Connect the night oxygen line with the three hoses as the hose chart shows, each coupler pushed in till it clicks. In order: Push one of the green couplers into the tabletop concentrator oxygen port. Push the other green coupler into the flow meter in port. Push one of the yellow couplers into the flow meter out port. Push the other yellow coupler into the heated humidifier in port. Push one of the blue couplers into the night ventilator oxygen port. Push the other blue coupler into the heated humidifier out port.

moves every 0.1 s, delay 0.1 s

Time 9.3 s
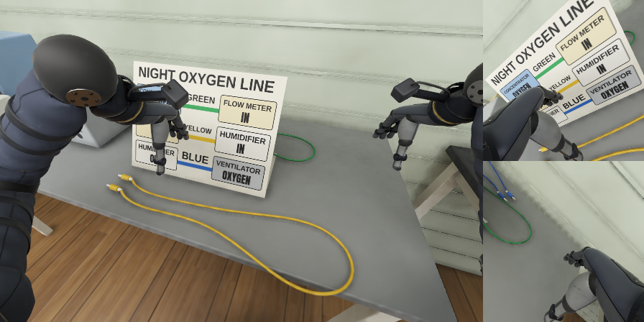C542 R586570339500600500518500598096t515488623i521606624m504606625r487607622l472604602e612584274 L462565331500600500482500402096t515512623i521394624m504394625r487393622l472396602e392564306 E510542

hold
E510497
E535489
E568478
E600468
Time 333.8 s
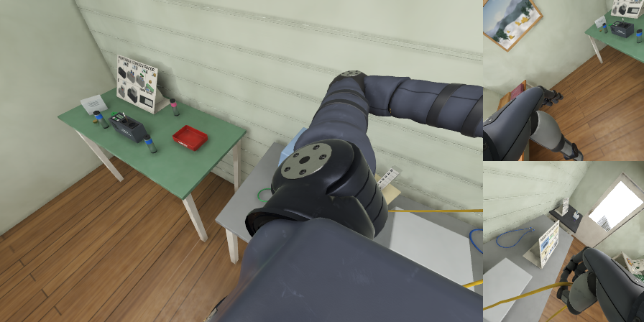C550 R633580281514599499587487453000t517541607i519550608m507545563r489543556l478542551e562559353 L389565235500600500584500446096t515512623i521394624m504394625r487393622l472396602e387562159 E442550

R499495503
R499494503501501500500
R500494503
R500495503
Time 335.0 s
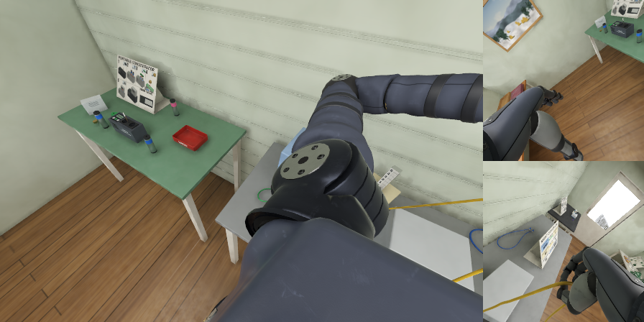C550 R632574286514599498586487450000t517541607i519550608m507545563r489543556l478542551e560562354 L389565235500600500584500446096t515512623i521394624m504394625r487393622l472396602e387563159 E442550

R499495504
R499495504501501501500
R499496503
R499496503
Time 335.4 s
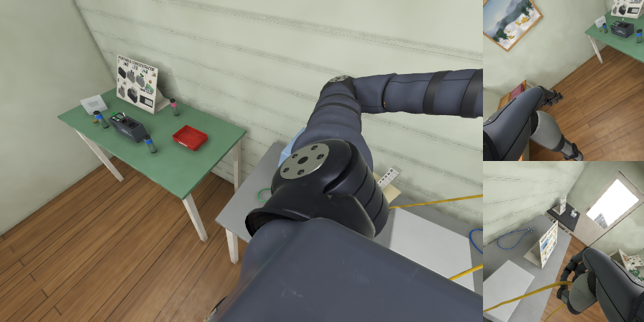C550 R632572288513599498585488449000t517541607i519550608m507545563r489543556l478542551e559563354 L389565235500600500584500446096t515512623i521394624m504394625r487393622l472396602e387562159 E442550

R499496504500500500500
R499495504
R499495504500501500500
R499496504
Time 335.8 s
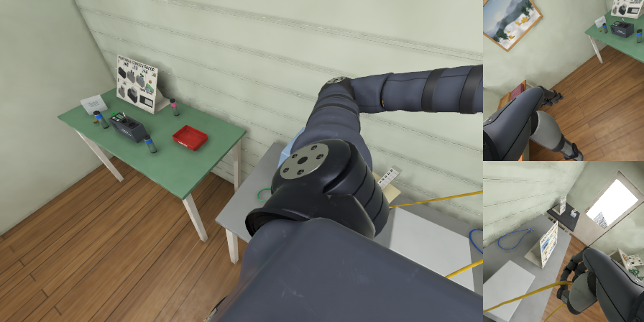C550 R632571290513599498585488448000t517541607i519550608m507545563r489543556l478542551e558563354 L389565235500600500584500446096t515512623i521394624m504394625r487393622l472396602e387563159 E442550

R499496504
R498496504
R498496504500501500500e500505498
R499496503
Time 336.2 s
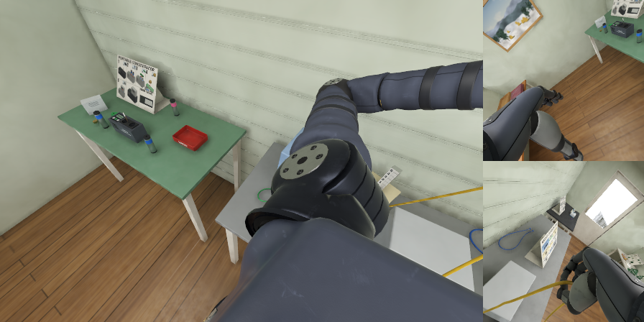C550 R631570293513599498584488448000t517541607i519550608m507545563r489543556l478542551e557565354 L389565235500600500584500446096t515512623i521394624m504394625r487393622l472396602e387563159 E442550

R499496503
R498496504
R498496505
R499497504500501501500
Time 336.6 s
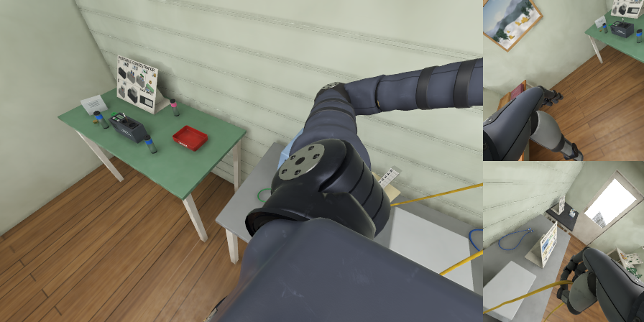C550 R631569294513599497584487447000t517541607i519550608m507545563r489543556l478542551e557567354 L389565235500600500584500446096t515512623i521394624m504394625r487393622l472396602e387563159 E442550

hold
hold
hold
hold
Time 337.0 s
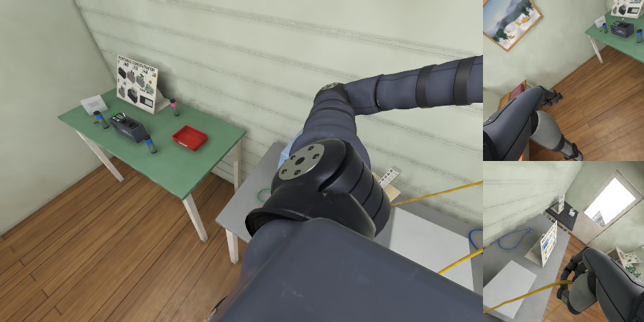C550 R631569295512599497584488446000t517541607i519550608m507545563r489543556l478542551e557567354 L389565235500600500584500446096t515512623i521394624m504394625r487393622l472396602e387563159 E442550

hold
hold
hold
hold
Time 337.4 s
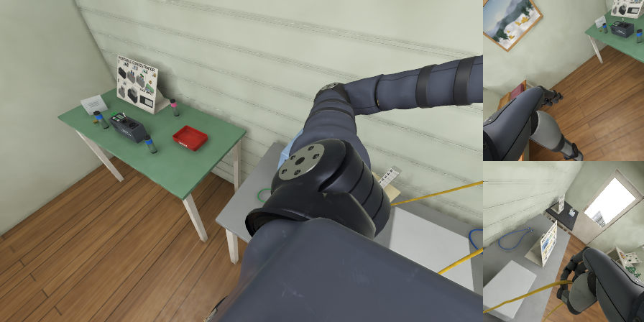C550 R631569295512599497584488446000t517541607i519550608m507545563r489543556l478542551e557567354 L389565235500600500584500446096t515512623i521394624m504394625r487393622l472396602e387563159 E442550

hold
hold
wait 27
R499498501
R498497503
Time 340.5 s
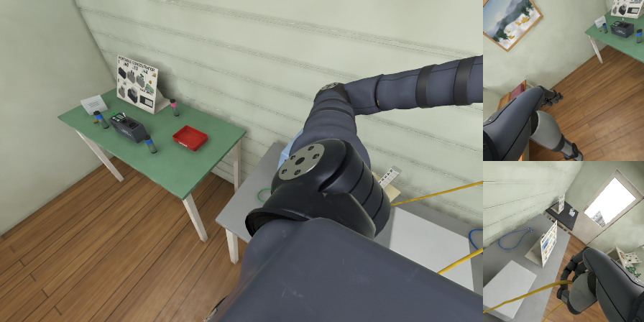C550 R631569295512599497584488446000t517541607i519550608m507545563r489543556l478542551e557567354 L389565235500600500584500446096t515512623i521394624m504394625r487393622l472396602e387563159 E442550

R498496504
R498496504501501500500
R498496504
R498496504500501500500
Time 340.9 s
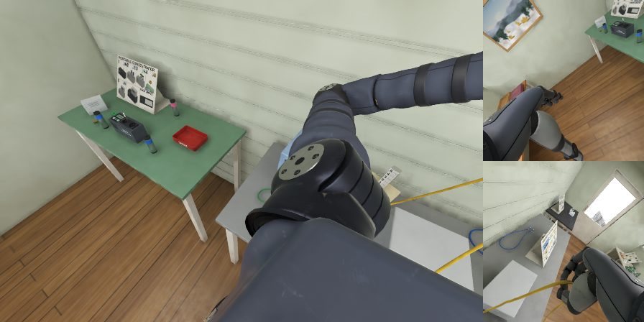C550 R630568297512599497583488446000t517541607i519550608m507545563r489543556l478542551e556568354 L389565235500600500584500446096t515512623i521394624m504394625r487393622l472396602e387563159 E442550

R498496504
R498496504
R498496504
R498496504500501500500
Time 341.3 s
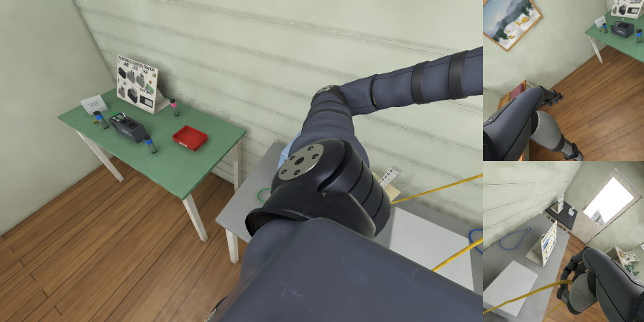C550 R630567299512599497583488445000t517541607i519550608m507545563r489543556l478542551e555569354 L389565235500600500584500446096t515512623i521394624m504394625r487393622l472396602e387563159 E442550

R498496504
R498496503
R497496503
R497496504501501500500
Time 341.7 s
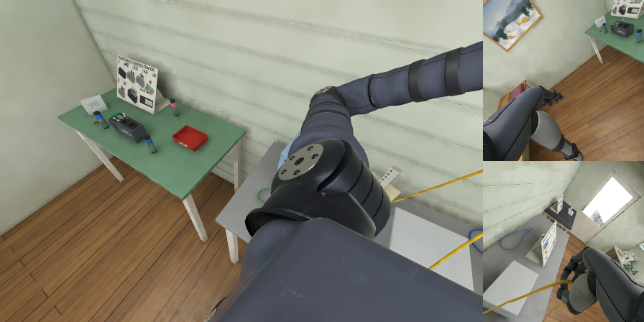C550 R629565301512599497582488444000t517541607i519550608m507545563r489543556l478542551e555569354 L389565235500600500584500446096t515512623i521394624m504394625r487393622l472396602e387563159 E442550

R498497504
R498497504500501500500
R498497504
R498497504
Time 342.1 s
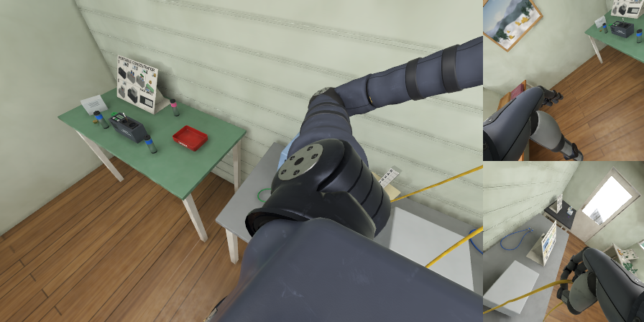C550 R628564303512599497581488443000t517541607i519550608m507545563r489543556l478542551e554570354 L389565235500600500584500446096t515512623i521394624m504394625r487393622l472396602e387563159 E442550

R498497504500501500500
R498496504
R498496504
R498496504501501500500
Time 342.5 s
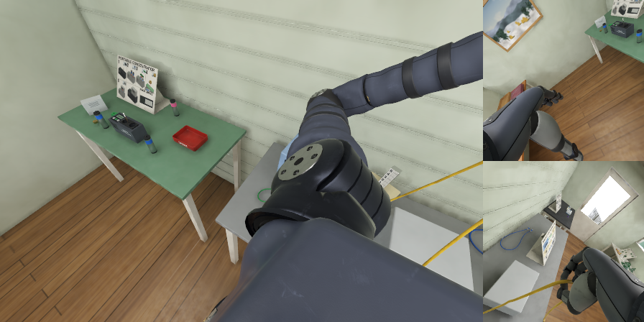C550 R627563305512599496581488442000t517541607i519550608m507545563r489543556l478542551e553571354 L389565235500600500584500446096t515512623i521394624m504394625r487393622l472396602e387563159 E442550

R497496505
R497496505
R498496504500501500500
R498496504
